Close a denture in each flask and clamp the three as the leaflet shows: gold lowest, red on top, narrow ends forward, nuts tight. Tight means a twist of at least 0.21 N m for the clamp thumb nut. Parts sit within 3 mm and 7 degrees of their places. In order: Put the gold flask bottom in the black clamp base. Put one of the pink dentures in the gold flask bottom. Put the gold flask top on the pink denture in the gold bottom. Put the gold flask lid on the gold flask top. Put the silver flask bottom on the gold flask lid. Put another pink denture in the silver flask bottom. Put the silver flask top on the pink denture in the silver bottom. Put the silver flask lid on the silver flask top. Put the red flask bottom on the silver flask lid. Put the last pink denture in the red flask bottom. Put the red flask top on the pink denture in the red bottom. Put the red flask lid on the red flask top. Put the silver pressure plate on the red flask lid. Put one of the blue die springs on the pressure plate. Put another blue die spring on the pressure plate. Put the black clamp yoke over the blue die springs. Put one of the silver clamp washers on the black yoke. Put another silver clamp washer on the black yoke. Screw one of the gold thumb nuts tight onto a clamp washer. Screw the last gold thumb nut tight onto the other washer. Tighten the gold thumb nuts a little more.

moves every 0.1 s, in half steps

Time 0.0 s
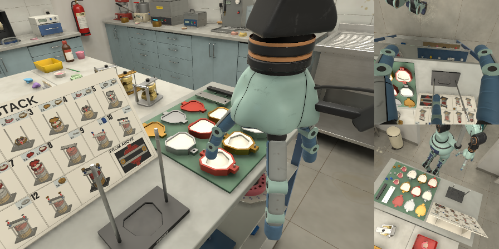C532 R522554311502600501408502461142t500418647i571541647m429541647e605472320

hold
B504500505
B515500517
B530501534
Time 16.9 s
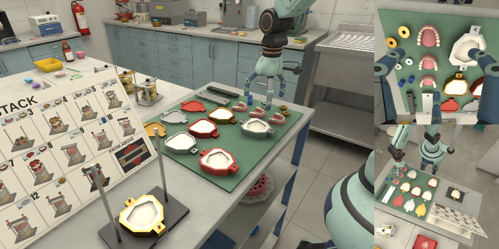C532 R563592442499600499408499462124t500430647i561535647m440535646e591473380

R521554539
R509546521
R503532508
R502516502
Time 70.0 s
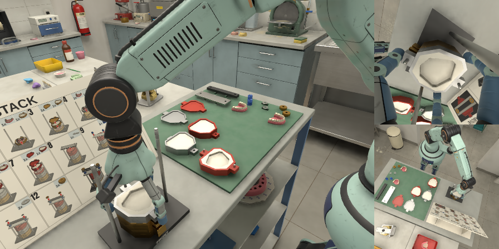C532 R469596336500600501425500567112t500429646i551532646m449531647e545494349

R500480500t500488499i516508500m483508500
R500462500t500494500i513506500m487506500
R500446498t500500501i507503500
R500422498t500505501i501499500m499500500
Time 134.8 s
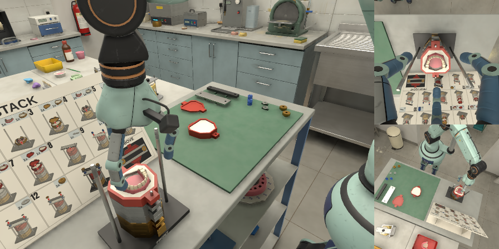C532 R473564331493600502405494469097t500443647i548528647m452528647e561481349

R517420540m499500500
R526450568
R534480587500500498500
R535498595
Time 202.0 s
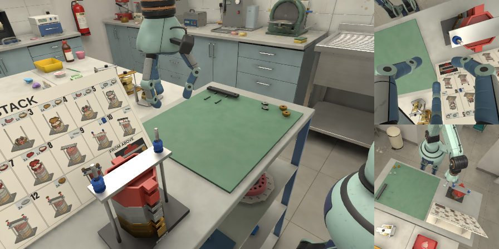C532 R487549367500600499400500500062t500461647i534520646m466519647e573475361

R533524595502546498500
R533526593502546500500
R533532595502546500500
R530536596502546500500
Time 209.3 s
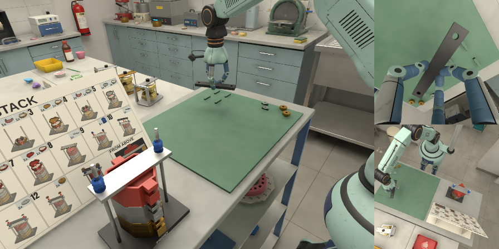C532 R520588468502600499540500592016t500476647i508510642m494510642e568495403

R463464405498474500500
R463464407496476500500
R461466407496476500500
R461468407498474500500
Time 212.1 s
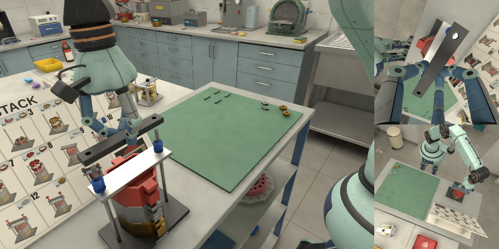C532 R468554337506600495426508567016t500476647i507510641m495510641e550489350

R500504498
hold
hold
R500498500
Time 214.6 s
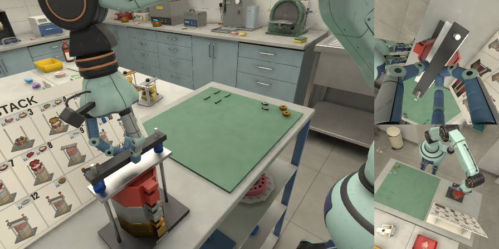C532 R468565336512599490427515567016t500476647i507510642m495510642e546492351

R500504502
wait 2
R500504500t500517493i496494498m504492497
Rt500500501i511503506m489501506
Rt500473506i533515511m461515511
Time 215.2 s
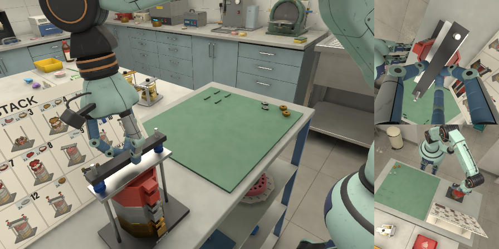C532 R468565337511599490427515567017t500475648i508510643m494510642e546492351

Rt500452502i549525508m442530506
Rt500452499i552527500m446528500
Rt500470495i535518496m464519494
Rt500484496i521510495m483508495
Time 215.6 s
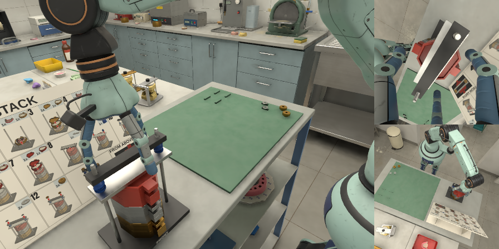C532 R468565337512599490427515567132t500426649i562537650m436538649e546492351

Rt500492497
Ri504502498
Rt500497499
R502492500t500512500i490495499m510494500
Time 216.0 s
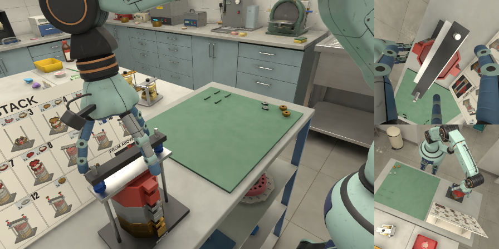C532 R468565337512599490427515567142t500418647i570541647m429541647e546492351

R502480502t500513500
R509464511500502500500i491495499m509495499
R517452526500504498500t500507499i491495499m508495499
R535456547502512498500t500506500i490494500m509495500
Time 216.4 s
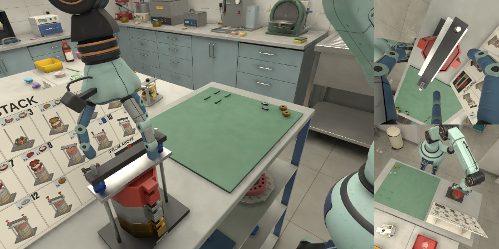C532 R470558339512599490428515568120t500431647i559534646m441534647e549490353

R550476565504524499500t500506500i489494500m510494500
R561492578506532499500t500506500i489493500m510494500
R564498583506536499500t500507500i490494500m510495500
R563502578506536499500t500507500i489494500m510494500
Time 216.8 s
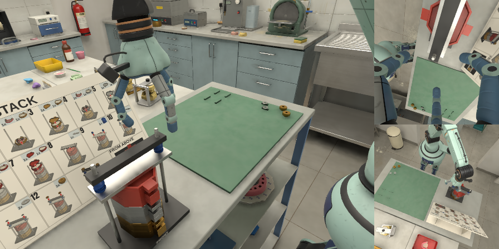C532 R480555353510599491442513580099t500438647i547527646m451528647e562480359

R559508576506534499500t500508500i489494496m510494498
R561516578504534499500t500508500i490494493m510494495
R561524576504534499500t500509500i489493487m510494490
R561528576506534497500t500509500i490494490m511494488
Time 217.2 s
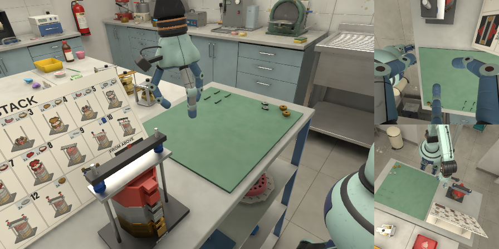C532 R494558370509599492465511593073t500448647i534520642m464521644e573475364

R561530576506534497500t500512494i490494493m510494490
R559530574506534499500t500512491i492495498m510494495
R559532576506534501500t500512488i496498499m503498498
R557530574506534499500t500512491i497498500m504498500
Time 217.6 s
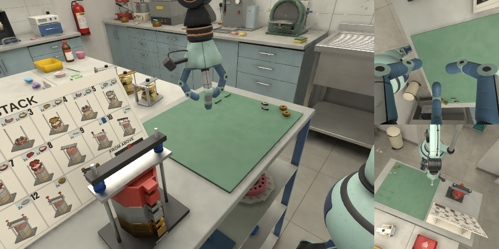C532 R509565389507600493494507600043t500464638i522513633m477513633e581472366

R559530574504534499500t500509495
R561530574504534499500t500507498i499499500
R563530574506534501500t500501501i498499499m501499499
R561530574506534501500t500497501i495497497m505497497
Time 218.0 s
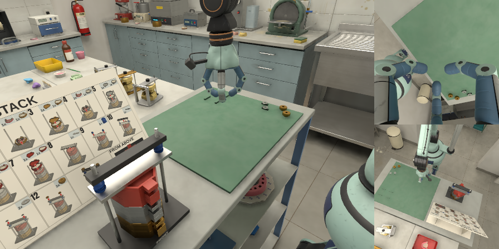C532 R522572405505600494521504598034t500474633i521512633m478512633e586471369

R559530576504534499500t500502499i500500499m501500500
R559530576504534499500
R559530576506534499500i502502501
R557528576506534501500i501501501
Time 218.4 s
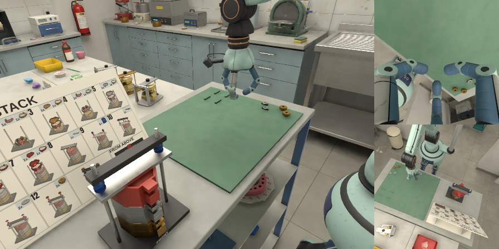C532 R535579422504600496545502589032t500475633i520512632m480512632e587472373

R557530576504534500500t500501500
R559532576504534500500
R557532578504536500500
R557530576504536499500
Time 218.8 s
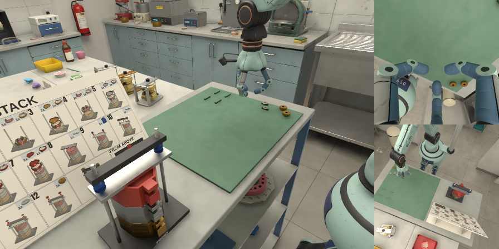C532 R548585439502600496568501574032t500476633i520512632m480512633e587474381

R557530574504534499500
R557530576504534500500
R557530576504534500500
R559534576504534500500
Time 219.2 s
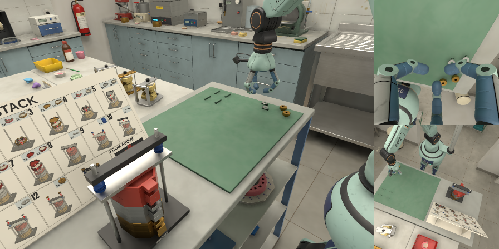C532 R561592455501600498585500553032t500476633i520512632m480512633e588479392

R557538574504534500500
R551544563504530500500
R535550545504522500500
R519548527502512500500
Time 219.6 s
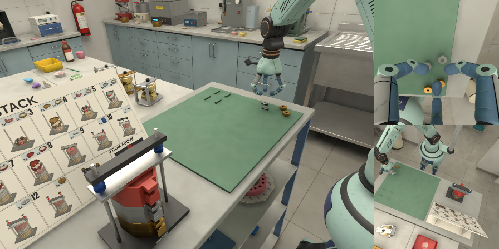C532 R572602469500600499594500534032t500476633i520512632m480512633e589485403

R509538511
R506524503
R502510500502500500500
hold
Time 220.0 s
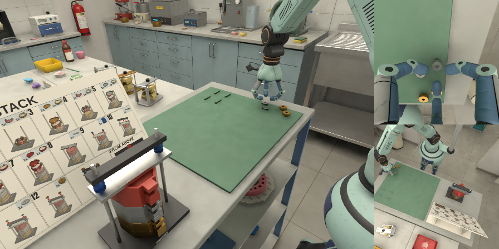C532 R573607470500600500595500532032t500476633i520512632m480512633e589488407

hold
hold
R500508500
R500516500
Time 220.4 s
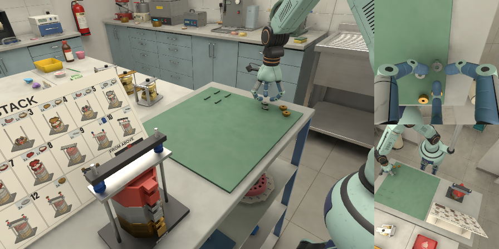C532 R573608470500600500595500532032t500476633i520512632m480512633e589488407

R500520502
R500518502
R500514500
R502510498
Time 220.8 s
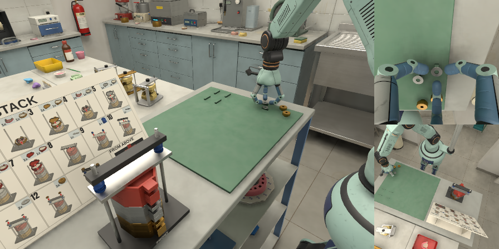C532 R573612470500600500595500532032t500476633i520512632m480512633e588490409

R502506500
R500502500
hold
hold
Rt500505500i496497500m504497500
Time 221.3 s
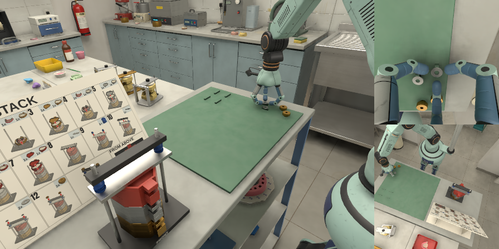C532 R573612470500600500595500532032t500476633i520512632m480512633e588490409

hold
Ri496497500m504497500
Rt500504500i496498500m504497500
Ri496498500m504497500
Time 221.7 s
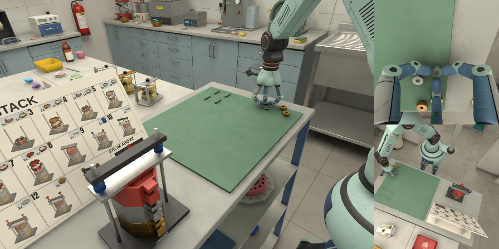C532 R573612470500600500595500532020t500482633i516509633m484509633e588490409

Rt500503500i496498500m505498500
Rt500504500i496498500m501500500
Rt500500499i499499499m502499498
Rt500502498i497498497m505497496
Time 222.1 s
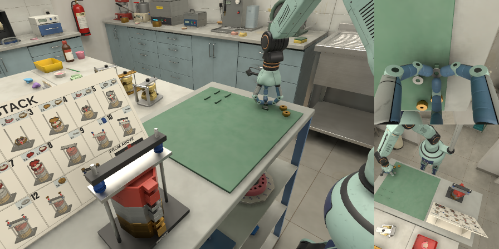C532 R573612470500600500595500532016t500484633i513508633m485508633e588490409

Rt500501498m505497497
Rt500501499i498499499m504498498
Ri498499499
hold
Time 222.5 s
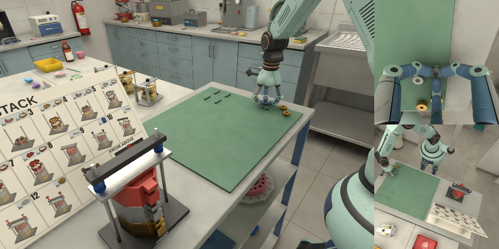C532 R573612470500600500595500532016t500484632i513508632m485508633e588490409

hold
R498496500t500502499i497498498m505497497
R498490500
R498482500
